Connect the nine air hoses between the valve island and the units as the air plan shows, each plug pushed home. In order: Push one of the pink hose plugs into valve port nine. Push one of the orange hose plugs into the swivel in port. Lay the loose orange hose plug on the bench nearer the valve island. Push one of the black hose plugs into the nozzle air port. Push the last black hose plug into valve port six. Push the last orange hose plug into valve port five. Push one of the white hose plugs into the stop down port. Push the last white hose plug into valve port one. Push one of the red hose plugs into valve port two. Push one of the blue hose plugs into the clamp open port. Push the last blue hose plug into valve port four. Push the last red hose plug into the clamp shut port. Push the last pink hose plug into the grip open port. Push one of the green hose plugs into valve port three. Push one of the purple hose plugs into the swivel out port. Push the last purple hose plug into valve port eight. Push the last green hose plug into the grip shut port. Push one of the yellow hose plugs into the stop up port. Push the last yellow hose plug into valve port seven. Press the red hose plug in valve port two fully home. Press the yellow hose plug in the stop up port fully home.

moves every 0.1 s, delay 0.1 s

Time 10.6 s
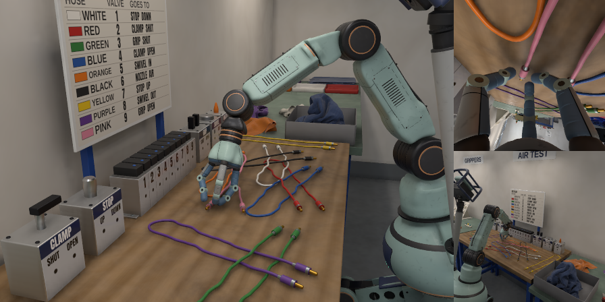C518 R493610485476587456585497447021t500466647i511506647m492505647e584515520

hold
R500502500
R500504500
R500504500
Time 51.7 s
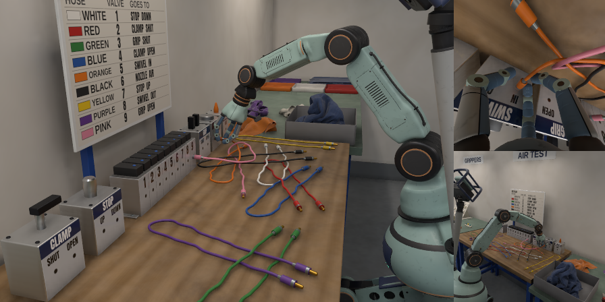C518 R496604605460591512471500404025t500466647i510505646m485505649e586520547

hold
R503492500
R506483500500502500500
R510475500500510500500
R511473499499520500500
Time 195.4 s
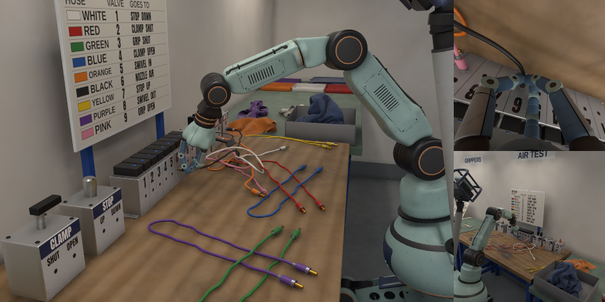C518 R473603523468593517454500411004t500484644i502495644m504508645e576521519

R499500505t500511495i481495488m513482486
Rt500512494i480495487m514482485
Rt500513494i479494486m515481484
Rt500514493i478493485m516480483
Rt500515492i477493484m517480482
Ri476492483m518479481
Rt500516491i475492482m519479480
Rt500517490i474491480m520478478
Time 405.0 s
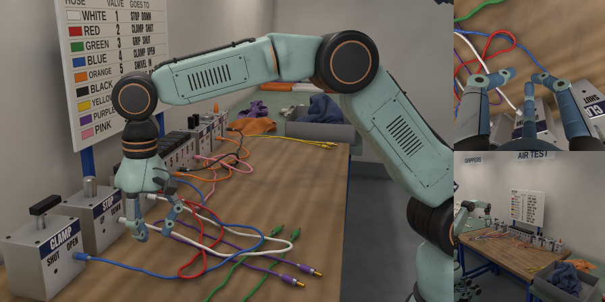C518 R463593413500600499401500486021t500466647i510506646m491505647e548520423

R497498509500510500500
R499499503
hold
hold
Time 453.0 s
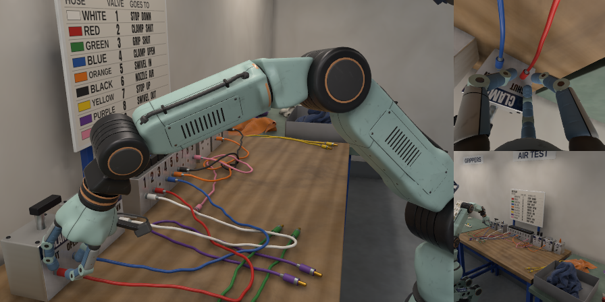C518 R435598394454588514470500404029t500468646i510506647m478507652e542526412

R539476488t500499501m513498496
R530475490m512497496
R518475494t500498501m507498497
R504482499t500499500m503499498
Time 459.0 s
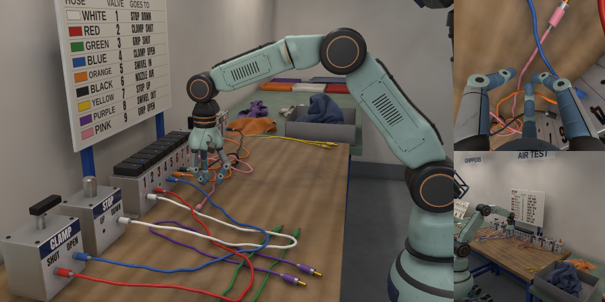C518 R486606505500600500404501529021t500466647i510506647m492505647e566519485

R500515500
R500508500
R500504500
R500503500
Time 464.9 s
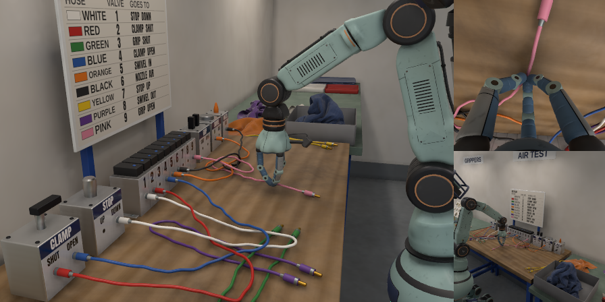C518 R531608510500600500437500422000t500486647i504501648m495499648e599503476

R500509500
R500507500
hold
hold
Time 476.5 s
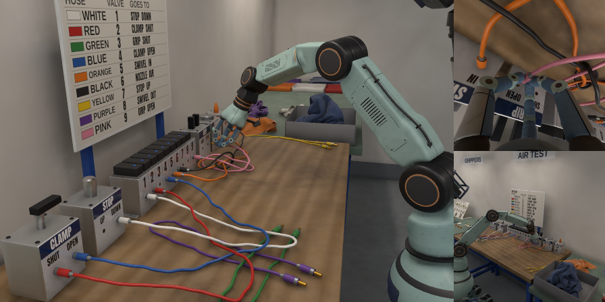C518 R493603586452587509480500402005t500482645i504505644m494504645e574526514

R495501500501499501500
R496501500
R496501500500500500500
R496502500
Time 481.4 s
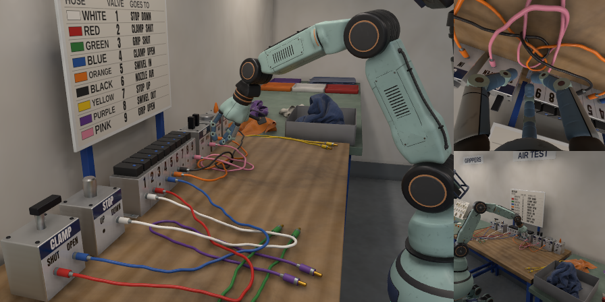C518 R496591554459587528443500418022t500468646i511506647m489506648e586508487

R509498460499518499500
R508499461499518499500t500499500
R508499461498517499500
R508500460498518500500
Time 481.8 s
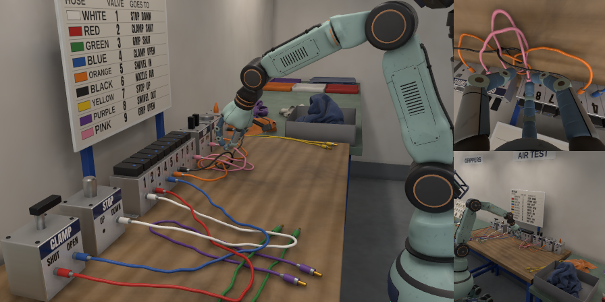C518 R500590538469588536424499435021t500467647i511506647m492505647e593505479

R509501459499520500500
R510501455499521500500
R510502452499523500500
R511503447499526500500
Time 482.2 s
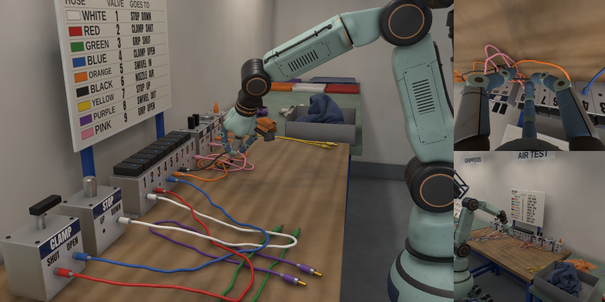C518 R504590521479588543409498458021t500466647i511506647m492505647e596503477

R512505443499528499500
R513506438498529500500
R513507436498530500500
R514509436498531500500
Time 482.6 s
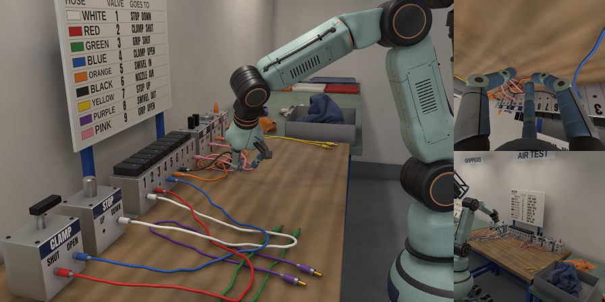C518 R511592493499588548400497503021t500466647i511506647m492505647e591505474

R514511436499531500500
R515513436499530500500
R515514438498527499500
R513515445498523499500
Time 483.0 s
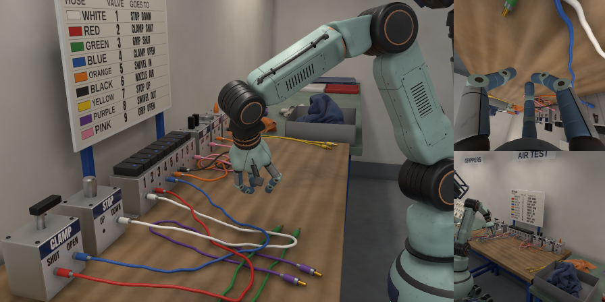C518 R518597466518588544411496545021t500466647i511506647m492505647e581509468

R511517453498518500500
R507516469498510500500
R505513483
R502508493499502499500
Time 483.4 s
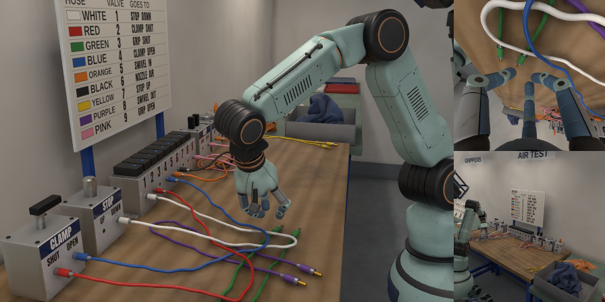C518 R522603451524588540419496559021t500466647i511506647m492505647e576512463

hold
hold
hold
hold
R500506496502498499500
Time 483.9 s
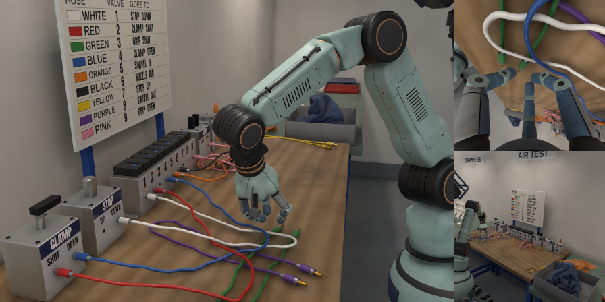C518 R522604451525589539420497560021t500466647i511506647m492505647e576512463

R500510492504497497500
R500507494
R500502498
hold
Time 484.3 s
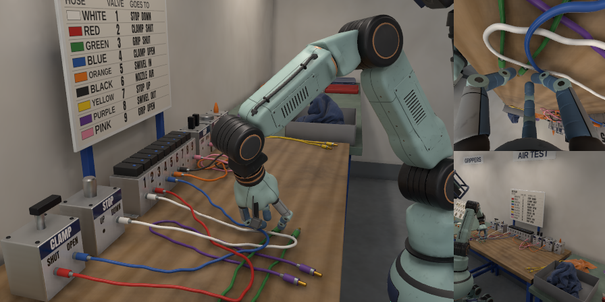C518 R522607449527586543418497558021t500466647i511506647m492505647e573514460

hold
hold
R505501510499500501500
R510502521498500501500
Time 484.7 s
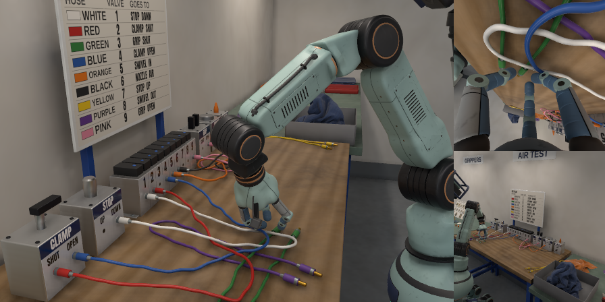C518 R523607450526587542418497558021t500466647i511506647m492505647e574513461

R513502525498501501500
R512503522498501501500
R507507513499500501500
R502511505
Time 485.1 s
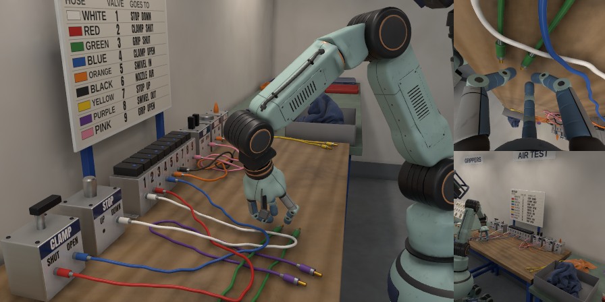C518 R527609459525588540419497558021t500466647i511506647m492505647e579510466

R500510500
R500505499
R499502495
R497501490
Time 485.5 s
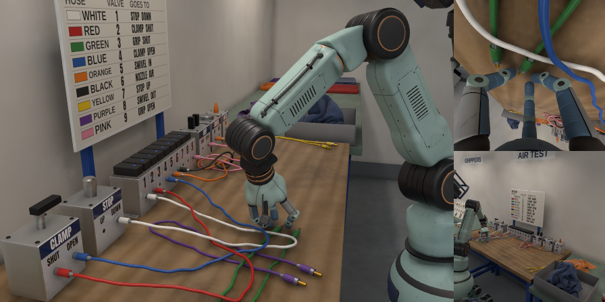C518 R527612458525588540419497558021t500466647i510506647m492505647e577511465

R495500488
R494500490
R494500490
R494500490
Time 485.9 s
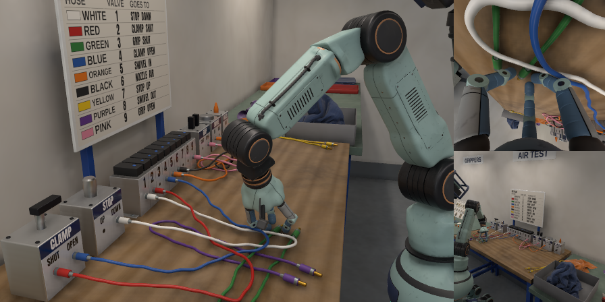C518 R525612454525588540419497558021t500466647i510506647m492505647e576512463

R496500493
hold
hold
hold
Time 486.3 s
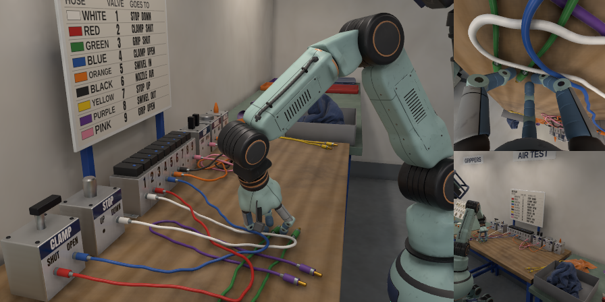C518 R524612452525588540419497558021t500466647i510506647m492505647e574513462

hold
R500502499496502503500
R500503498493503506500
R500502499494502505500
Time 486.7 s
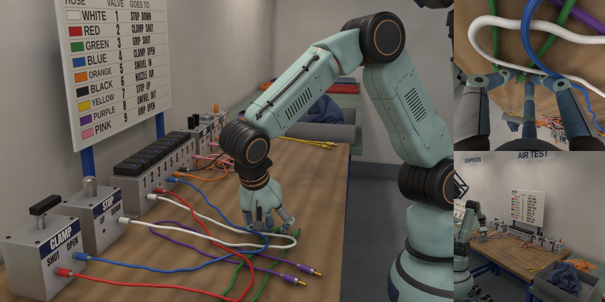C518 R524612451522591535420496560019t500467646i508506646m492505647e576512464

Ri504499502
Ri506499503
Ri508499503
Rt500505500i501499501
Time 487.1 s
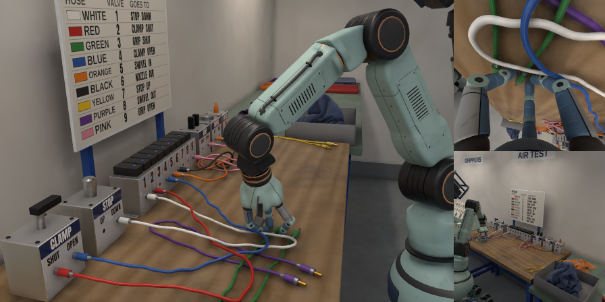C518 R524612451521592532421497561019t500467646i508506646m492505647e577511464

Rt500511500
Rt500512500
R500503500t500512500
R500504500t500512500
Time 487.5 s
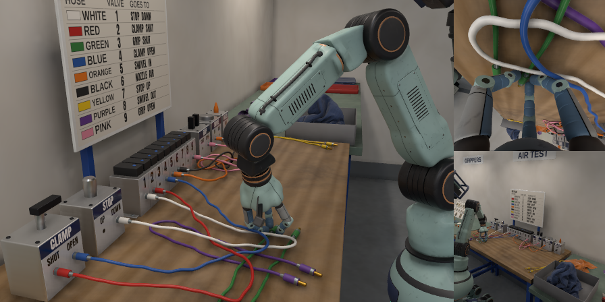C518 R524612451521592532421497561011t500478647i507505646m492505647e577511464

R500506500t500503500i500498500m502499499
R499508501t500512494i485489490m517489489
R499508501t500523486i472482477m530481476
Rt500528483i468479470m534479469
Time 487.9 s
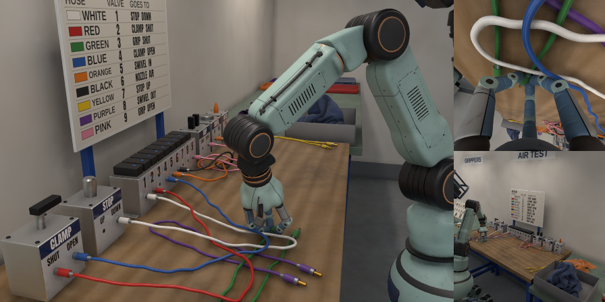C518 R524613451522592532421497561006t500481646i505504645m494504646e577511464

Rt500529482i467480467m534479466
Rt500529483i467479467m534479466
Rt500529483
hold
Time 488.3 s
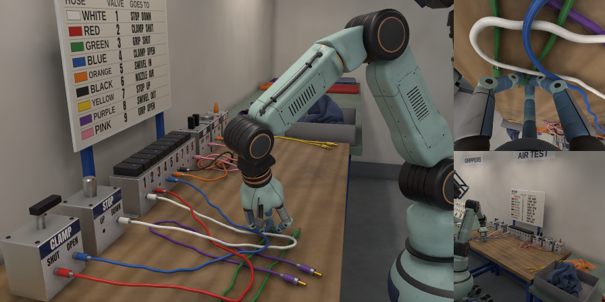C518 R524613451521592532421497561005t500482645i504504645m495504646e577511464

hold
R502504507
R506501515
R512495528501498500500
R514488538501494500500
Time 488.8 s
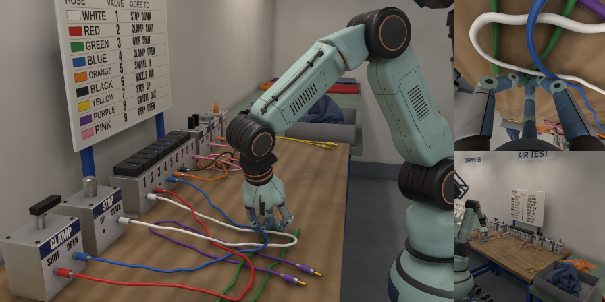C518 R526613455521592532420497560004t500482645i504504645m495504646e579510466

R509482542500486500500t500524487i472482474m530482473
R503480542500478500500i472482475m529482474
R495481537501471500500t500526485i469481471m532481470
R488482530501467499500t500529482i467479466m535479465
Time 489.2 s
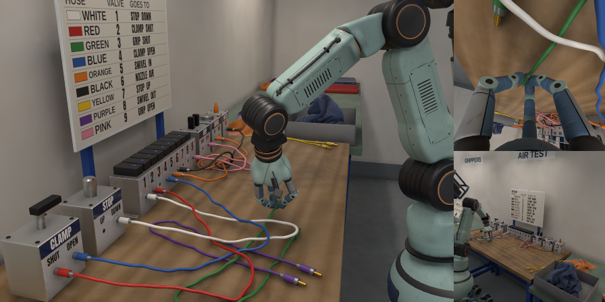C518 R528604475510592537406497533005t500482645i504504645m495504646e594504473

R483485524501466499500
R480487520501467500500t500526485i469480470m533480469
R478489517500467500500t500527484i468480469m533480468
R477490514500467500500t500528483i467479467m534479466
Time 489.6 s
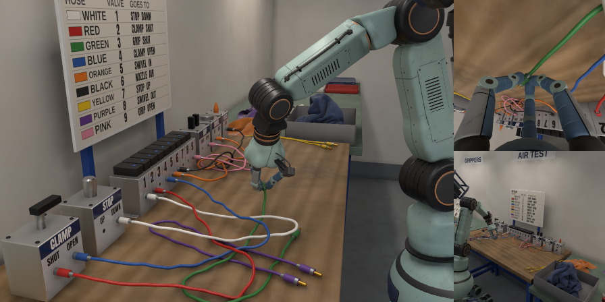C518 R519598484492592537401498483005t500482645i504504645m495504646e600502475

R476492512501469500500
R475493511501470500500
R474495510501472500500m534480466
R473496509501473500500
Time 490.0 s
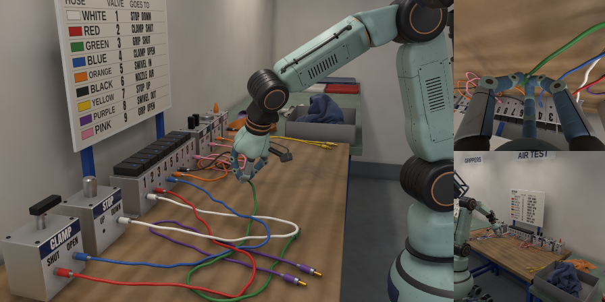C518 R509596488478592532416499446004t500482645i504504645m494504646e601502475

R472498508500474500500
R470499507500475501500i468479468
R467501507501477501500
R464504506501478500500
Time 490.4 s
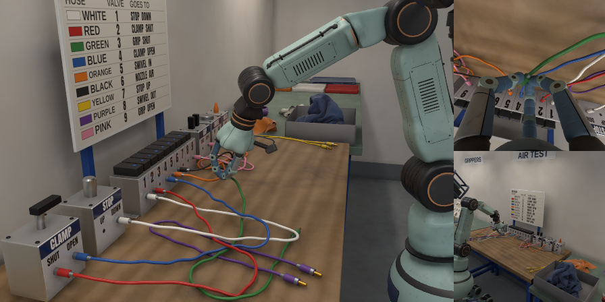C518 R494595491467592521445499417004t500482645i504504645m495504646e594504476

R458508505500480500500
R454511505500483500500m534480467
R457513503500489501500
R464514500500495501500
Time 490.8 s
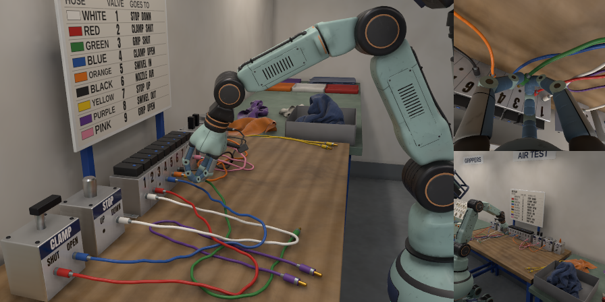C518 R475599493464592513467500406004t500482645i504504645m494504646e579510477

R474511499
R485507499t500525485i470481471m532481470
R494503500t500520490i476484480m526485479
R498501500
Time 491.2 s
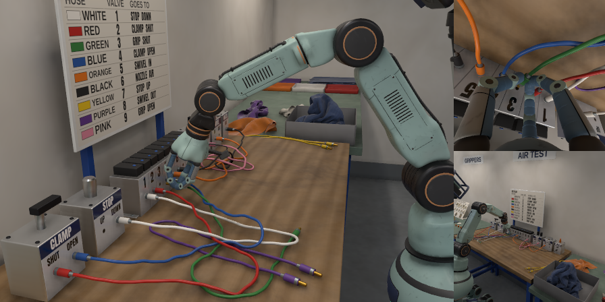C518 R467603493463592512468500405005t500482645i504505646m494504646e571515478

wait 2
Rt500520490
Ri476484480m525485479
Rm525485480
Rt500519490i477485481
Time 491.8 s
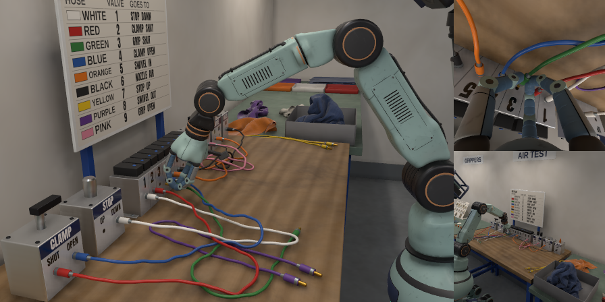C518 R467603493463592512468500405005t500482645i504505646m494504646e571515478

R500500500500499500500
R498500501501497501500
R495500502501496502500
R494500503500496502500
R495500503
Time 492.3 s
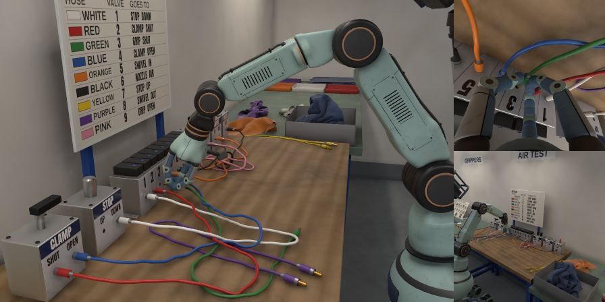C518 R466603493460591511472500404005t500482645i504505646m494504646e571515478

R495501502500499501500
R495502501t500520490i476484480m526485479
R495502501t500523488i473482476m529483475
R496502501t500525486i471481472m531482471
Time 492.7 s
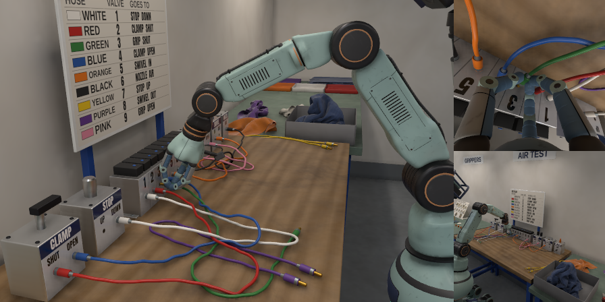C518 R463603494460591511473499404005t500482645i504505646m494504646e569516479

R496502501t500526485i470480471m532481470
R495500501
hold
hold
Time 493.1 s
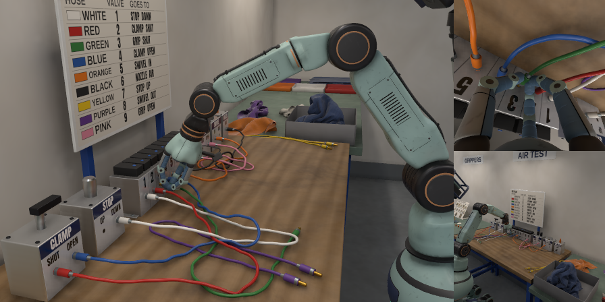C518 R462604494460591511473499404005t500482645i504505646m494503646e568517479

hold
R496500501
R495500502
R495500502
hold
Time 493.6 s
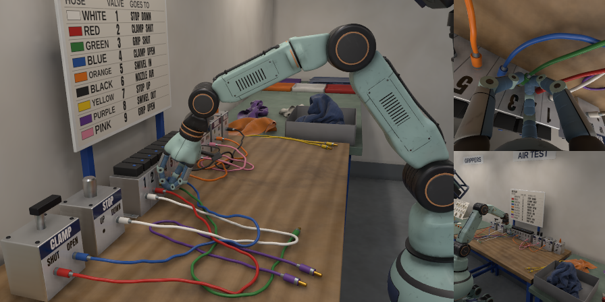C518 R462603494460591511473499404004t500482645i504505646m495503646e568517479

hold
R495501502
R492500503
R489500503
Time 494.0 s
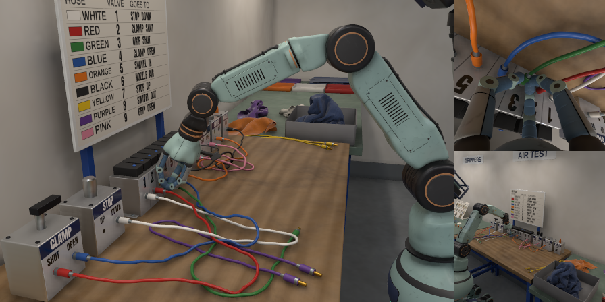C518 R461604494460591511473499404004t500482645i505505646m495504646e567518479

R488501504
R487501504i469481471
R488501504
R490502503
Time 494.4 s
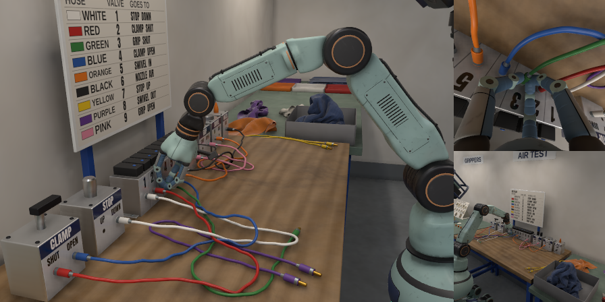C518 R460603495460591511473499404004t500482645i506504646m497503646e566519479

Rt500525486i469481471m529482471
R494502502t500524486i469481472m528482472
R496502501
R497502501
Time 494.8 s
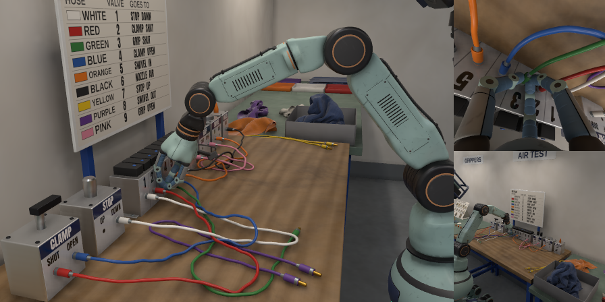C518 R460603495459591511473500404004t500482645i506504646m497503646e566518479

hold
R496502501
hold
Rt500507496i485490489m512493492
Rt500485499i504501500m493504503
Rt500488497m490506503
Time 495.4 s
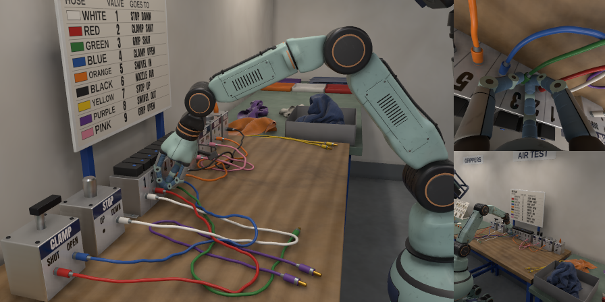C518 R460603495459591511473499404006t500481645i506504646m496503646e566518479

Rt500488497m488508504
Rt500492500m486508504
Rt500498502i501499500m485506504
Rt500501503m484505504
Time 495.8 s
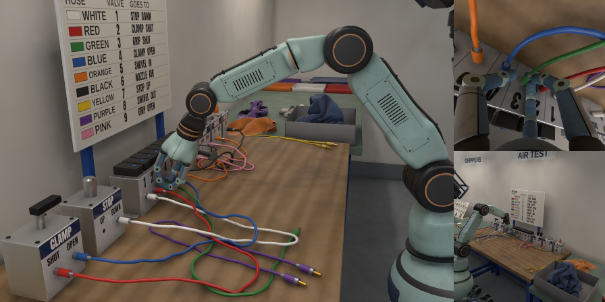C518 R460603495458590510474499404019t500467643i510507647m495507647e567518479

Rt500505504i502498500m483503504
Rt500504502i502497500m482501504
Rt500501500i502496500m481500505
Rm480499505
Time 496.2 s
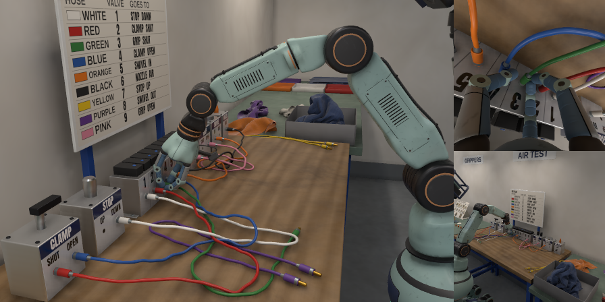C518 R460603495458590510474499403017t500471646i511506647m494506647e567518479

hold
Ri499498500m481499505
R496500501i497499500
R499493499i496500500m482499505
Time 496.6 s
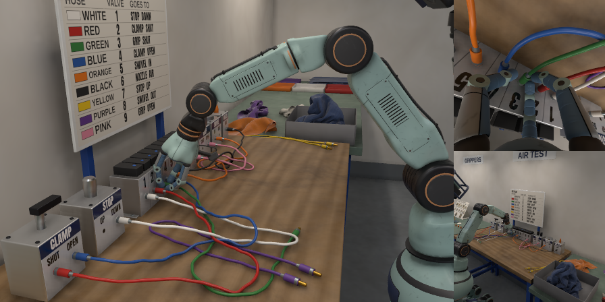C518 R460603495459590510474499403018t500470646i512505647m493505648e567518479

R503485496500502499500i495501499m483500504
R511479488500509500500i496502498m487501503
R519479480500517500500i500501499m494503501
R521483475500522499500t500499500i503500500m506503497
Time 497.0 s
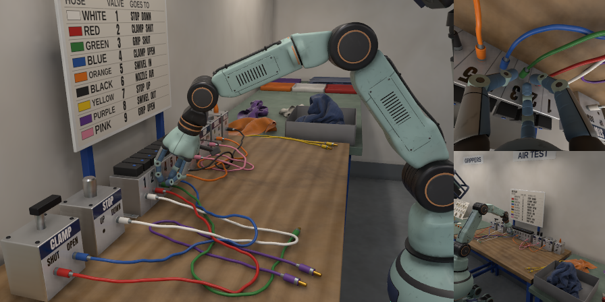C518 R463597491460590514465499406024t500470646i506506646m480504652e572514477

R521488475500525499500t500498501m511501496
R520492476501527499500t500497501
R520494475501530500500m505499498
R521495474500533500500
